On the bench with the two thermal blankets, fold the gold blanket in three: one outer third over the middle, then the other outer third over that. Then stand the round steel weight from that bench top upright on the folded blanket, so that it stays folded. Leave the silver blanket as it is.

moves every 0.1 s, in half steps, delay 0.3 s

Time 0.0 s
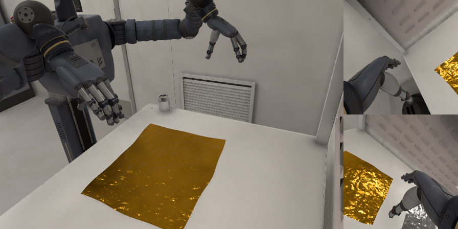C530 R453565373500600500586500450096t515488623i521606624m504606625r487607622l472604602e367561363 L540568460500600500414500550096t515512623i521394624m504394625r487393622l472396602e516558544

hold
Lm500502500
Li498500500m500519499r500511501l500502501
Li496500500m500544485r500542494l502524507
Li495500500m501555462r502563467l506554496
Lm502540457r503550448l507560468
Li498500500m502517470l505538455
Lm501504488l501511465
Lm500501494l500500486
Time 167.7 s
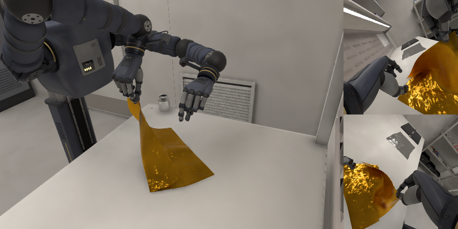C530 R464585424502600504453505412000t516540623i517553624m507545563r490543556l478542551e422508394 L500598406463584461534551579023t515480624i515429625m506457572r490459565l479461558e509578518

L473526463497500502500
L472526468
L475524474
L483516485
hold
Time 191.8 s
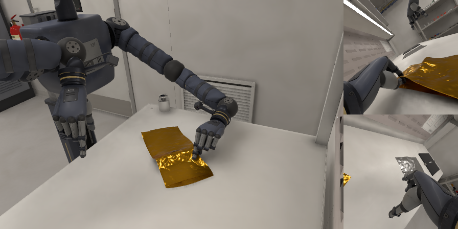C530 R439588378500600500508500400071t515488623i515604624m507544575r490540566l479539560e366530366 L509628403458574448534566567000t515462625i517448626m506455563r490458556l478458551e496593505

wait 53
R493504491500492500500 L499496498t504466483i507533481m500500501
R484510480500486500500 L496494495t502478491i504520491m500501505r500501502l501502502
R475518469500480500500 L498494494t501500498i500497499m500501509r500502505l501503505
R469522464500474500500 L502494496t500500499m500499508r500502509l501502508
R466524460500472500500 L517494505t500509499i498488499m500500506
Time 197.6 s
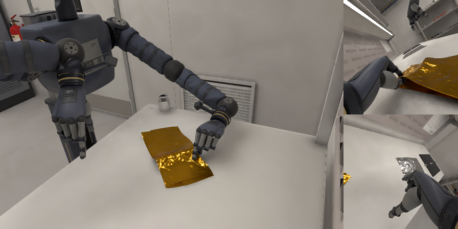C530 R438589377500600500512500401071t515488623i515604624m507544575r490540566l479539560e364531366 L509628403458574448534566567000t515462625i517448626m506455563r490458556l478458551e496593505

R468524459499472498500 L528496513t500506500i499492500m500500502r500500504
R468524459499472498500 L536496517t500509500i499490500m500501501r500500502l500500501
R468524459500472500500 L536494517m500500501
R466524458498472501500e436560535 L532482515503498498500t500506500i499494500
R466524458498472501500e437552540 L527470514506498495500t500505501i499496501m500500501
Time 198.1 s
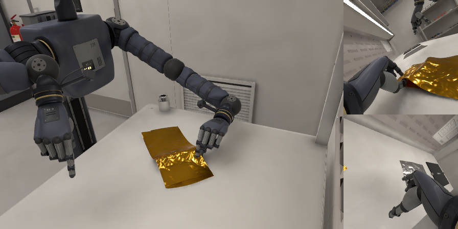C530 R429596366500600500537500407071t515488623i515604624m507544575r490540566l479539560e340552370 L514626404458574448534566567007t515469624i516437625m506456573r490460566l479461559e496590502

R466522460500474500500e445546541 L525448516511496491500t500507501i500493501
R471518464499474498500e456542538 L522430518516494488500t500504500i500496500e543470558
R476516473499480498500e470530529 L512424531519494485500t500508500i500492500e550464576
R482512481500486500500e482520519 L500428546520494484500t500502500i500498500
R491506489 L483446565519494485500t500509500i500491500
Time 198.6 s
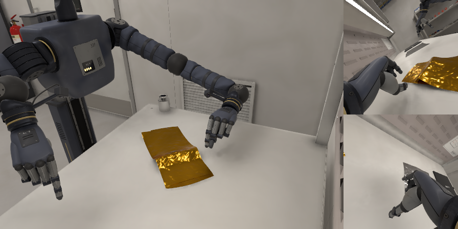C530 R420602355500600500559500419071t515488623i515604624m507544575r490540566l479539560e326566380 L521616408464580452536559573021t515478625i515428626m506456575r490460566l479461559e503584509

L468462579517496489500t500502500i500497500
L456480589517496492500t501508500i500492500
L450484591514498492500t501502500i500498500
L446486593514498492500t500507500i500494500e508470603
L446488593515498493500t500503500i500497500e501464598
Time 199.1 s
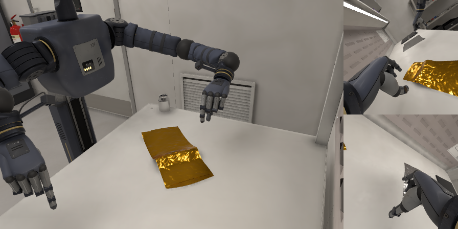C530 R418603352500600500564500423071t515488623i515604624m507544575r490540566l479539560e323569383 L518604424476590464538542582032t515485625i515421626m506456575r490460566l479461559e511578529

L448488595515498493500t500506500i500495500e495464591
L449488594515498493500i500496500
L449488594514498492500t500505500i500495500
L448488592515498490500t500505500i500495500
L448488592517496492500
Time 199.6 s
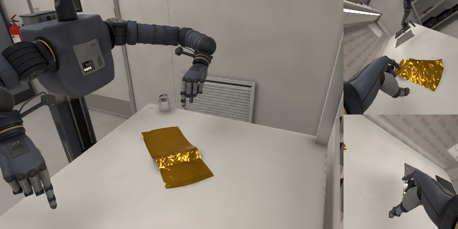C530 R418603352500600500564500423071t515488623i515604624m507544575r490540566l479539560e323569383 L504601452486596477538527589044t515493625i515413626m506456575r490460566l479461559e512568561

L451488593515496493500t500504500i500496500
L451488593515498493500
L451488593517498492500t500504500i500497500e462470571
L454490587515498493500e458472566
L460492575512498493500i500498500
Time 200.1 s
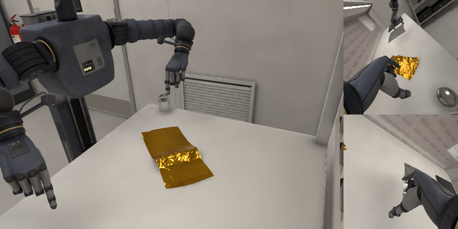C530 R418603352500600500564500423071t515488623i515604624m507544575r490540566l479539560e323569383 L492598475493599488536514592053t515499625i515407626m506456575r490460566l479461559e506563579

L471494554509498495500
R500502500500498500500 L482496535508500497500
L492498516
R500500500
L500500500
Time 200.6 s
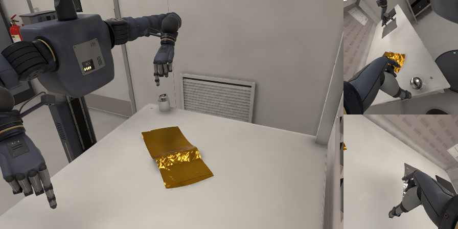C530 R418603352500600500564500423071t515488623i515604624m507544575r490540566l479539560e323569383 L482596495500600499534501594058t515502625i515403626m506456575r490460566l479461559e495557596

hold
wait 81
R504500502t500503501i500499500
R517502512500502500500t500501501i500501500
R533504525500504500500t500503501i500499500
R556504542500508500500
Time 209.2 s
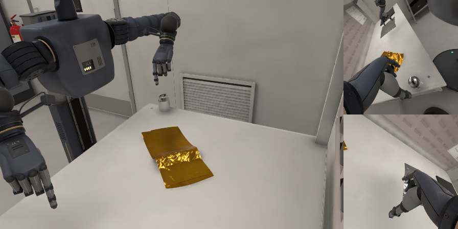C530 R418603352500600500564500424071t515488623i515604624m507544575r490540566l479539560e323569383 L482596496500600500535500594058t515502625i515403626m506456575r490460566l479461559e495556596

R575504553500510500500t500504501i500499500
R586506560500510500500t500508502i500495501m500500499l500500499
R587508564500510500500t500504500i500502499l500499500
R588508566500512500500t500506501i500501500
R587506564499512498500t500514502i500491501m500500497r500500497l500500498
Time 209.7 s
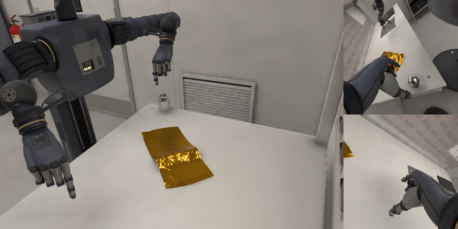C530 R432604361500600500560500420062t515493624i515596626m507544575r490540566l479539560e339555371 L482596496500600500535500594058t515502625i515403626m506456575r490460566l479461559e495556596

R588506563499510498500t500502499i500503498m500500501r500500501l501500500
R589506564500510500500i500501498r500500501
R589506564500512500500i500506498l500500501
R587506564500512500500t500501499i500498499
R584508564502510499500t500505500i500496500
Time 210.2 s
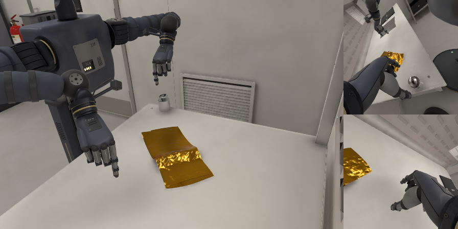C530 R455607378500600499552499414049t515504626i515591627m507544573r490540565l479539559e376539363 L482596496500600500535500594058t515502625i515403626m506456575r490460566l479461559e495556596

R581510561500508497500t500506500i500496500
R572514553499508498500i500497500m500500499e598494537
R562518543500506500500t500513500i500488500m500500497r500500498l501501498
R553526537500504500500t500503500i500498500m499500500r499500500l501500500
R549534536t500508500i500493500m500500498r500500498l500500498
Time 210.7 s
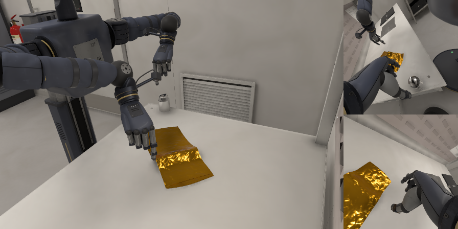C530 R477609395500600499543499410046t515505624i515589626m507544575r490540566l478539559e409536371 L482596496500600500535500594058t515502625i515403626m506456575r490460566l479461559e495557596

R544544529499502498500t500495500i500504500m500500501r500500501l500500501
R539550523m500500501l500500501
R526548517
R516542510502500499500
R507538505
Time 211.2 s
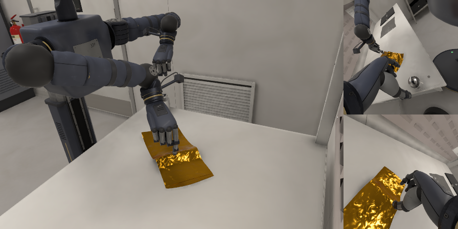C530 R491618404500600498540498408038t515511624i515584626m506544573r490540565l479539559e425541379 L482596496500600500535500594058t515502625i515403626m506456575r490460566l479461559e495557596

R500534500
R498522501
hold
R500500500
hold
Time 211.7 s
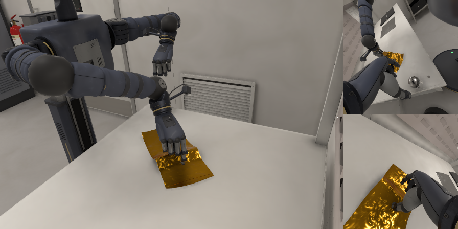C530 R494628406500600499540499408042t515508624i515586626m506544574r490540566l479539559e429546381 L482596496500600500535500594058t515502625i515403626m506456575r490460566l479461559e495557596

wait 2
R500502500
R500504500
R500506500
hold
R500502500
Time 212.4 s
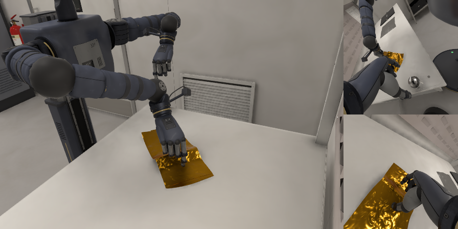C530 R494629406500600499540499408042t515508624i515586626m506544574r490540566l479539559e429547381 L482596496500600500535500594058t515502625i515403626m506456575r490460566l479461559e495557596

hold
R498502501t500497500i500502500
Rt500496500i500503500
Rt500496500
R500502500
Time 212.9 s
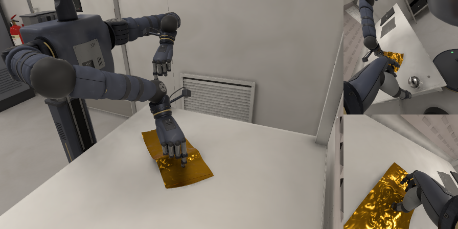C530 R494630406501600499540499408043t515507624i515587626m506544574r490540566l479539559e429548381 L482596496500600500535500594058t515502625i515403626m506456575r490460566l479461559e495557596

Rt500494500i500504500
hold
R500502500t500492499i500507499
Rt500493499i500506499
Rt499491499i500508499
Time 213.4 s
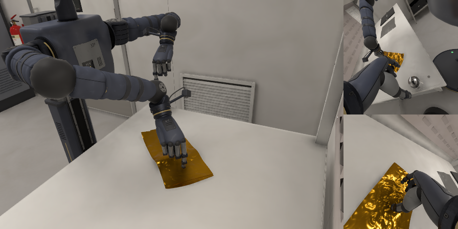C530 R494630406501600499540499408049t515503625i515590626m506544574r490540566l479539559e429548381 L482596496500600500535500594058t515502625i515403626m506456575r490460566l479461559e495557596

hold
R500502500i500502500
Rt500498500i500498501
Rt501497500i500500501
hold
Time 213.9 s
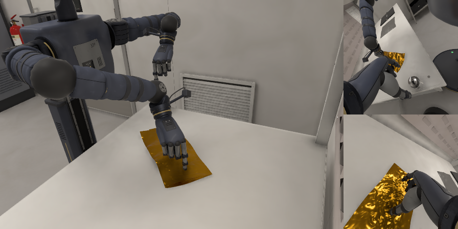C530 R494630406500600499540499408063t514493624i515599625m506544574r490540566l479539559e429548381 L482596496500600500535500594058t515502625i515403626m506456575r490460566l479461559e495557596

Rt501495499i500503499
Ri501504499
R499504498
Rt501499500i501505499
Ri500504499
R500502500t500501500
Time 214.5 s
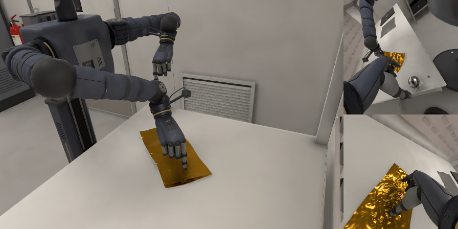C530 R494630406501600499540499408067t515489623i515599626m506544574r490540566l479539559e429548381 L482596496500600500535500594058t515502625i515403626m506456575r490460566l479461559e495557596

Rt500507502i500493502m500500499r500500499
Rt500520504i500479504m500500497r500500497l501500497
Rt500521504i500478503
Rt500513503i500487502m500500497r500500497
Rt500506501i500496500m500500497r500500497l501500497
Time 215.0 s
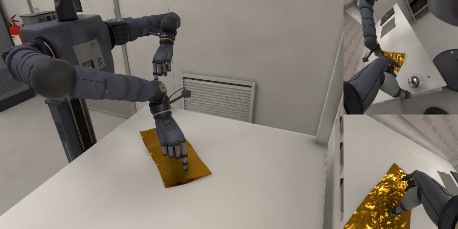C530 R494630406501600499540499408061t515494625i515596627m506544573r490540565l479539559e429548381 L482596496500600500535500594058t515502625i515403626m506456575r490460566l479461559e495557596

Rt500501500i500502500m500500497
Rt500497499i500505499m500500497r500500497
Rt500496499i500506499m500500497r500501497l500501498
Rt500495499i500506499m500500497r500501498
Rm500500499r499502500l500501500
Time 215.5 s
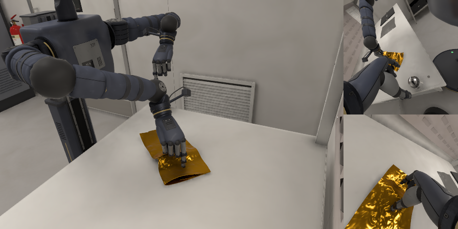C530 R494630406501600499540499408049t515502626i515588628m506544569r490540561l479539555e429548381 L482596496500600500535500594058t515502625i515403626m506456575r490460566l479461559e495557596

Ri500503499m500500501l500500501
Rt500498499m500500503r500500502l500500502
Rt500497499i500502499m500500504r500500503l500499502
Rl500499503
Rm500500503r500500502
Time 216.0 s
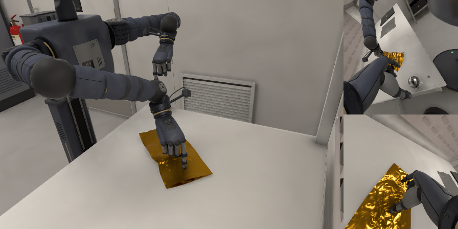C530 R494630406501600499540499408057t514497625i515595626m506544567r490541560l479540554e429548381 L482596496500600500535500594058t515502625i515403626m506456575r490460566l479461559e495557596

R500500500t501499500
Rt501499500i501502500m500500502r500500502l501500501
Rt500497499i500505499m500500502r500500502l501500502
Rt500496499i500507499m500500503r500500502
Rt500496499l500500502
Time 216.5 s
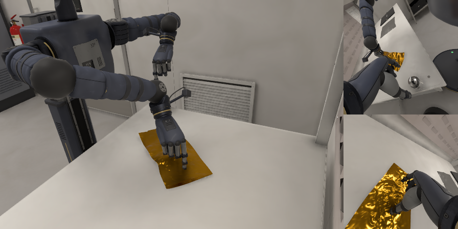C530 R494630406500600499540499408061t515494625i515597626m506544572r490541563l478539557e429548381 L482596496500600500535500594058t515502625i515403626m506456575r490460566l479461559e495557596

Rt500496499r500499501
Rt501498499r500499501
hold
Rt501500500
Rt500500501
hold
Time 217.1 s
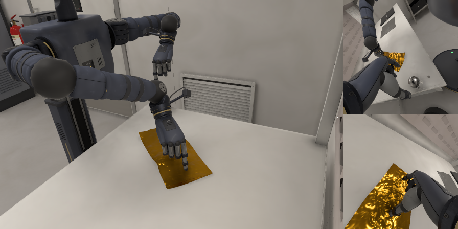C530 R494630406500600499540499408069t515489623i515603624m506544574r490540566l479539560e429548381 L482596496500600500535500594058t515502625i515403626m506456575r490460566l479461559e495557596

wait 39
Ri500501500
Rt500498499i500502499
hold
hold
hold
hold
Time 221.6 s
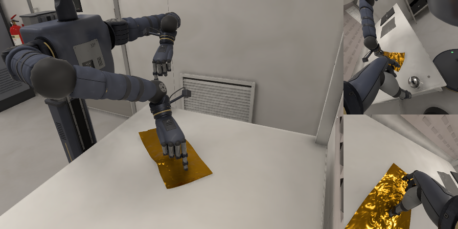C530 R494630406500600499540499408069t515489623i515603625m506544574r490540566l479539560e429548381 L482596496500600500535500594058t515502625i515403626m506456575r490460566l479461559e495557596

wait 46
R499502498
hold
R499498498
R500486500i501505498
R500470500
R498460501i500504499
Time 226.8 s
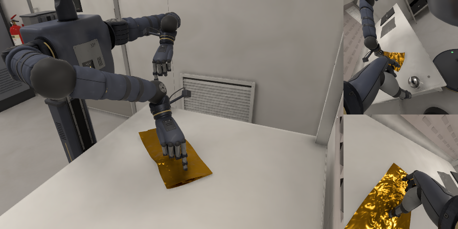C530 R494630406501600499540499408070t515488623i515602625m506544574r490540566l479539560e429548381 L482596496500600500535500594058t515502625i515403626m506456575r490460566l479461559e495557596

R498458501
R500460500
R500466500
R500478500
hold
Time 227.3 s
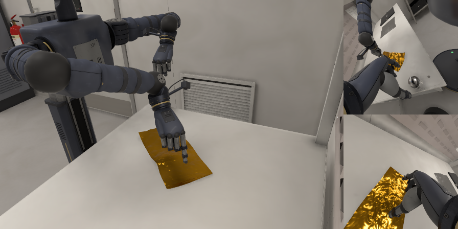C530 R494621406501600499540499408072t515488623i515605624m506544574r490540566l479539560e427543380 L482596496500600500535500594058t515502625i515403626m506456575r490460566l479461559e495557596

hold
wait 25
Lt500501500i501499500m500500503
Lt500504500i503496500m499497520r500503509l500500502
Lt500507499i505493499m498476542r499490538l501500523
Lt500508498i505493498m498451544r497462553l498479545
